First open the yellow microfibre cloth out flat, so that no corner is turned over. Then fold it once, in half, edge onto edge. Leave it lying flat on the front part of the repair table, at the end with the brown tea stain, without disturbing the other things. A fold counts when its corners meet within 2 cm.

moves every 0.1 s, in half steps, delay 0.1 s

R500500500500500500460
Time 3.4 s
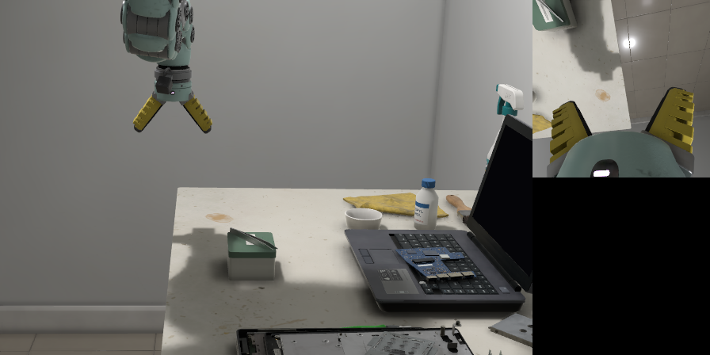C516 R458592649500600501400500494087e455544609

R513494509501498498460
R535488523502494494460
R562480537504490491500
R579476547505486486460e505498551
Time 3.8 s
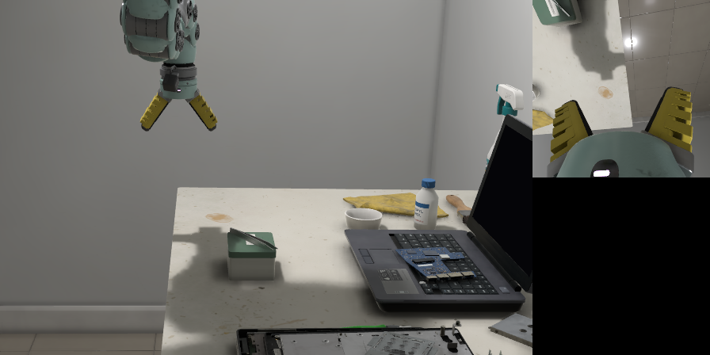C516 R465590653503600502401504490079e457544613

R589472552506484485460e494496563
R592468557506484485460e501496570
R598468556506484482460e526496566
R599468557506484482460e546494560
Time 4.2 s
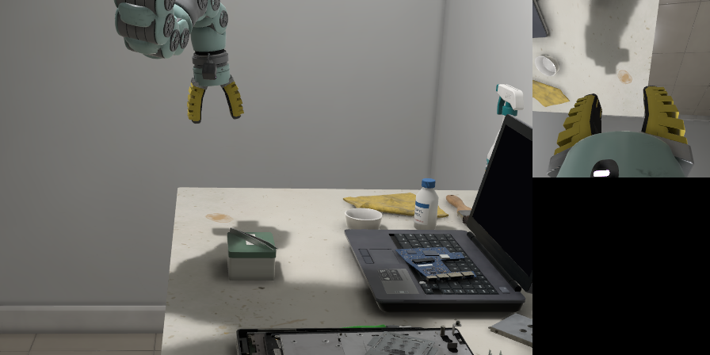C516 R481584663512599507403513481051e456543622

R599470557506484482465
R599468557507484483500
R598468556507484483500
R597468557507484483500
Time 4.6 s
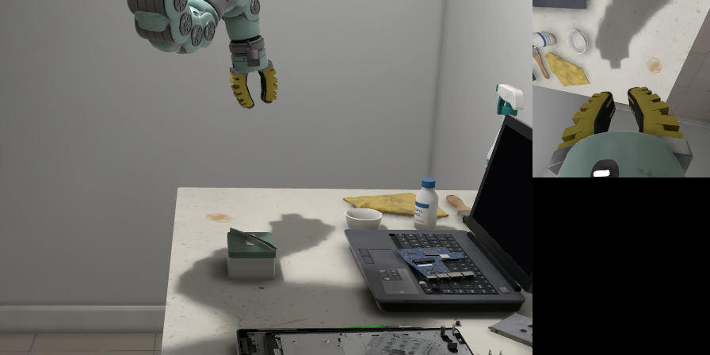C516 R503578675524596513408527470014e470541636

R597468560507482483500
R597468557507482483500
R595468556507484483500
R596468559507484483500
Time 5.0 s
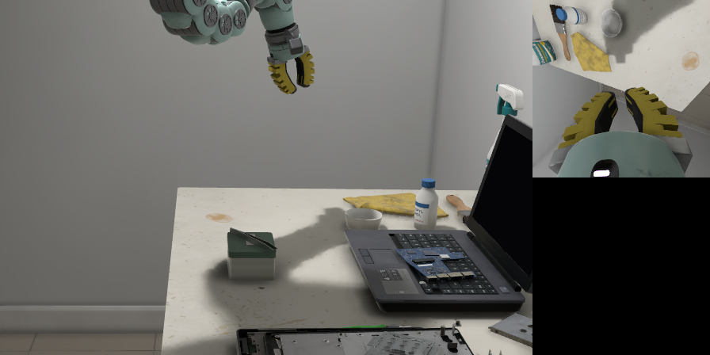C516 R520572685532593519415537462014e481538643

R596468559507484483500
R596468559507482483500
R594468558507482483500
R592468557507484483500
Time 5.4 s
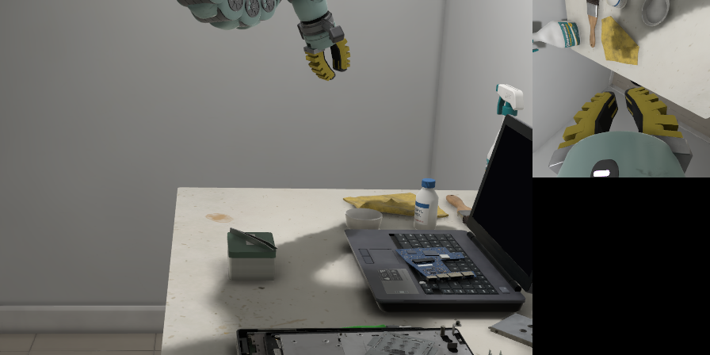C516 R540566697539588527425548454014e494532651

R581472551509486484500
R564478541507488487500
R539486528504490491500
R517494514
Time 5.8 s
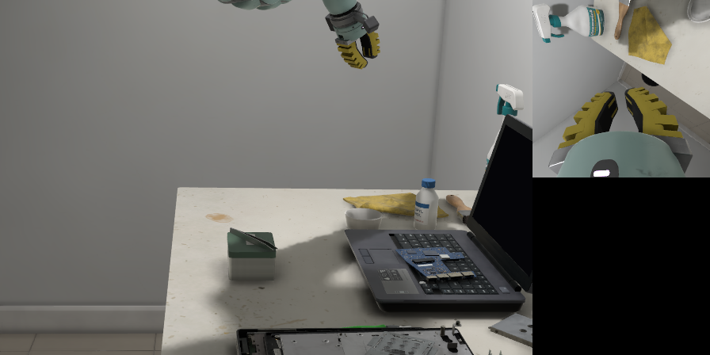C516 R557560707545582534435557450014e505523659

hold
hold
hold
R499500502
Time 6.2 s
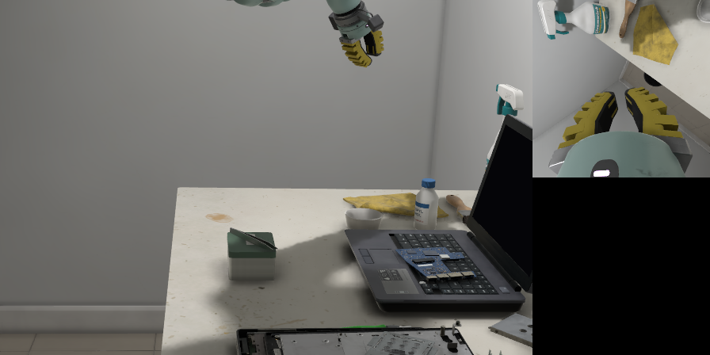C516 R557560707546582535436558450014e505523659

hold
R499502502
R500510500e500510500
R500520500
R498530499e499530502
R500536500e499540502
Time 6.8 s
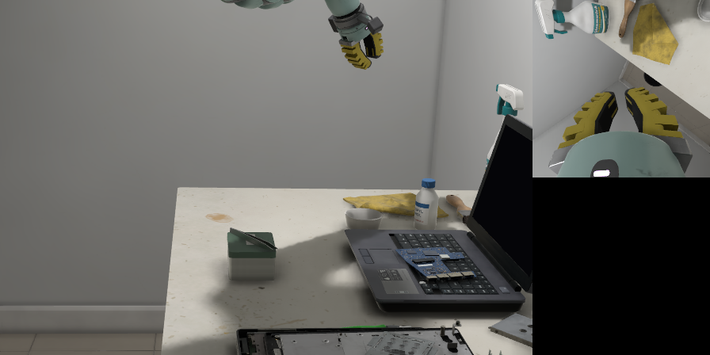C516 R557562707545582535436557449014e505525659

R498548499e499552502
R501554498e500552500
R499562502e497554500
R501556498e499552502
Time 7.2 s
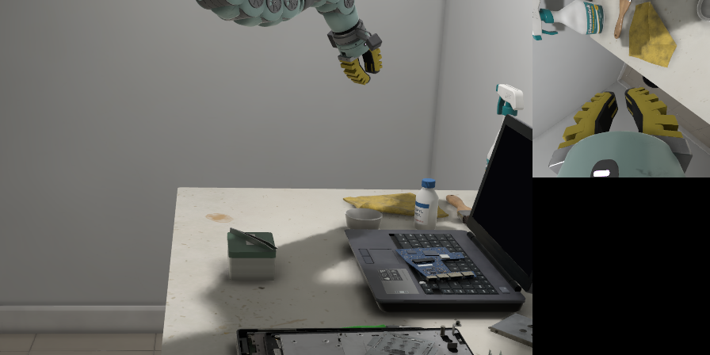C516 R557571707545582535436558450014e505533659

R500550500e499550502
R502544501e499550502
R499552502e498552503
R500550500e499550502
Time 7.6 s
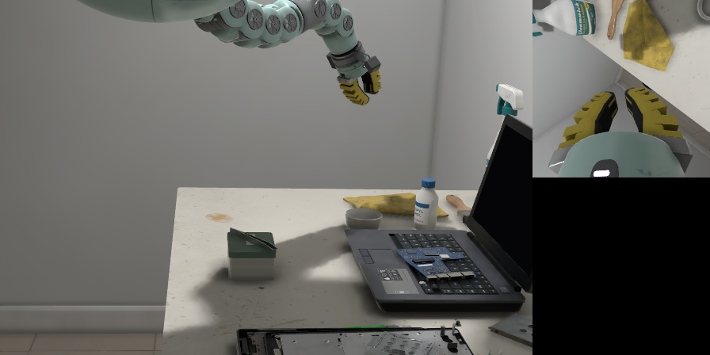C516 R557583707545582535436557450014e505546659

R500550500e499550502
R500548500e499550502
R500548500e499550502
R500548500e499550502
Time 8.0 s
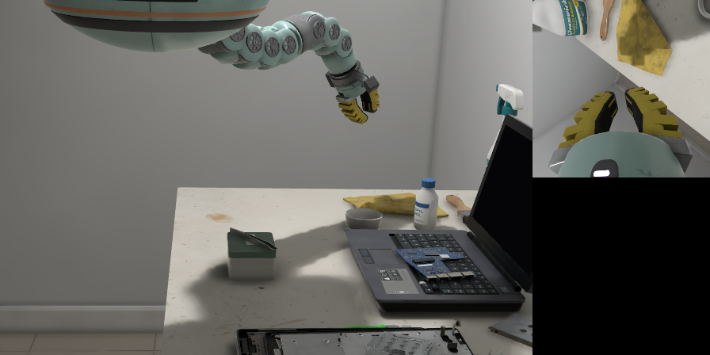C516 R557593707545582535436557450014e505556659

R500548500e499550502
R500550500e499552502
R501548498e499550502
R500548500e499550502
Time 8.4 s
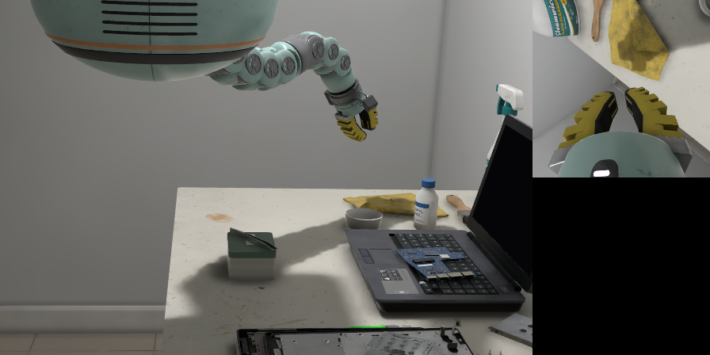C516 R557602707546582535436557450014e505563659

R500550500e499550502
R500550500e499552502
R500550500e499550502
R500540500e500542500
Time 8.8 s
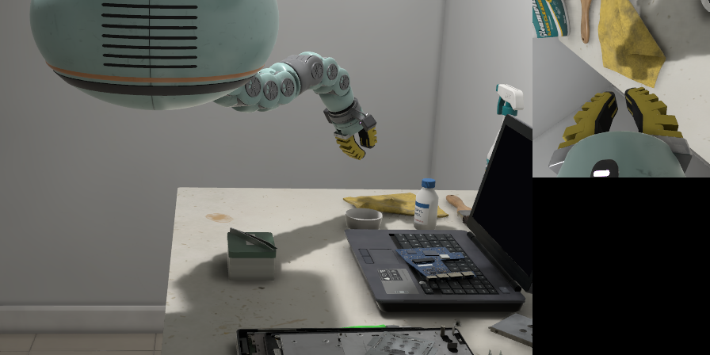C516 R557613707546582535436558450014e505576660

R500540500e502540497
R500536500e502544497
R501534498e500542500
R500522500e499528502
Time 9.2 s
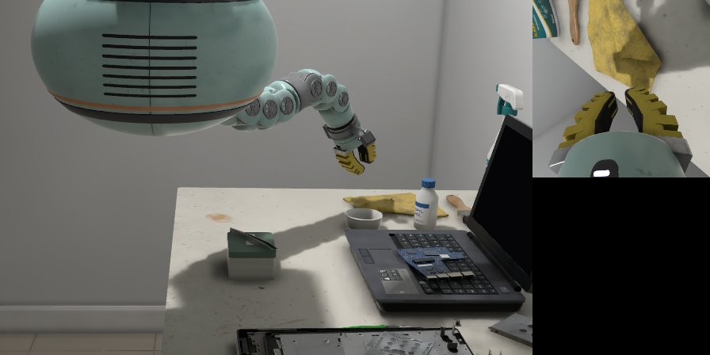C516 R557620707546582535436558450014e505582659

R499512502e502514501
Re504502498
Re506498495
Re509498491
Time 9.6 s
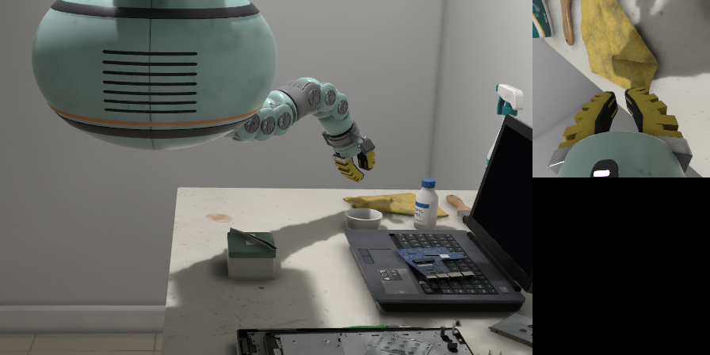C516 R557623707545582535435557450014e504586661

Re509498491
Re509498491
Re509498491
Re509498491
Re509498491
Re509498491
Re509498491
Re509498491
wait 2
R502532501500502500500
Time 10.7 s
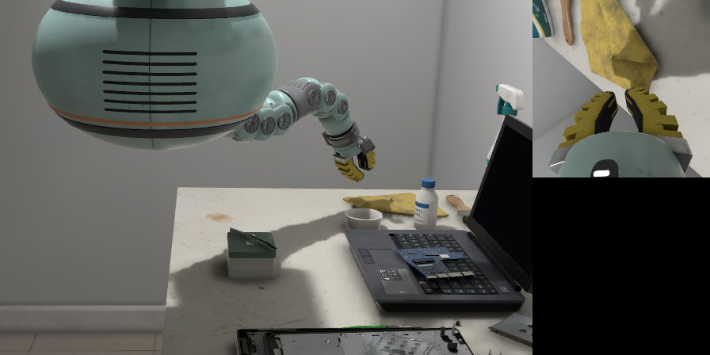C516 R557623707545582535435557450014e504586660

R503562502
R501580498
R501564498
R500540500
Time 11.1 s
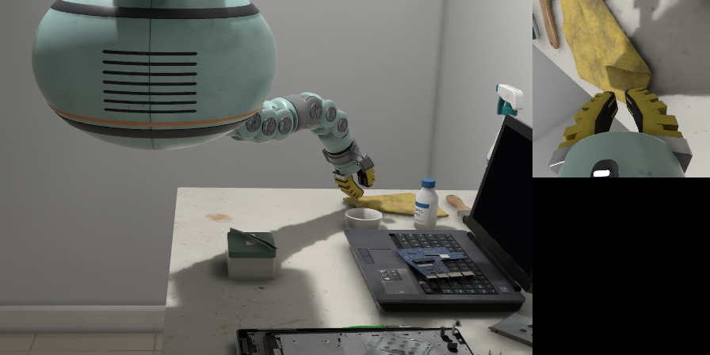C516 R558635707545582535435557450014e504589661

hold
hold
hold
R486504492500490500500
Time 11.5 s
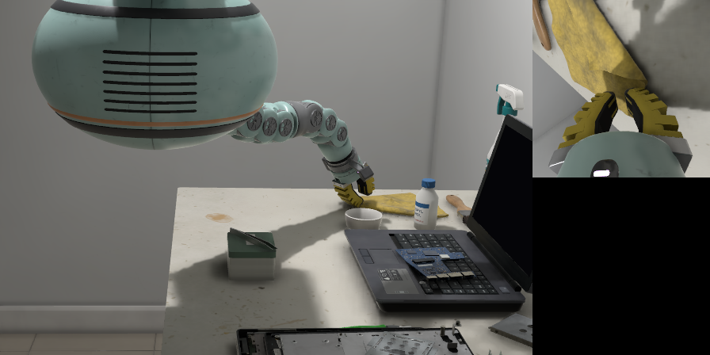C516 R558638707546582535435557450013e505590661

R472506487499482502500
R456510478495472506500
R449508475489468512500
R438508470484464516500
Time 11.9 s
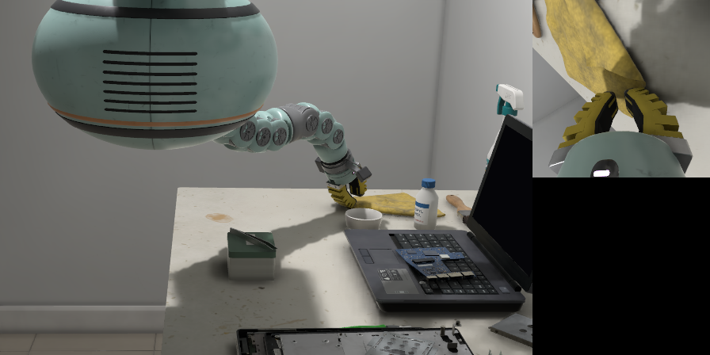C516 R551638704537584539442554438013e501594655

R427508467482464514500
R417508465482464514500
R408510463481466513500
R403510460478470514500
